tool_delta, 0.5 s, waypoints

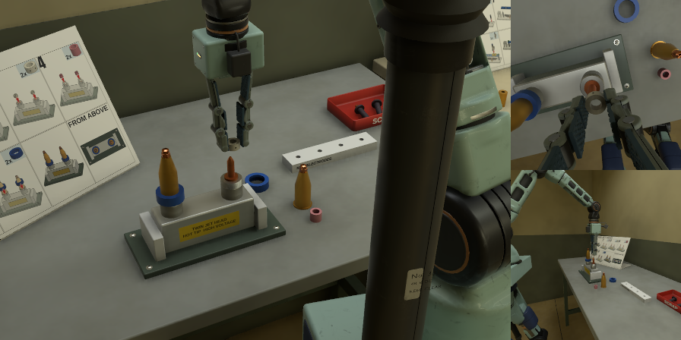R -50 582 979, 0 100 0, 91 0 42, 23. Base. Camera 775, -1 55 83, 100 2 0

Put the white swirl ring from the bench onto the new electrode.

R499495511501500500491 B500500500
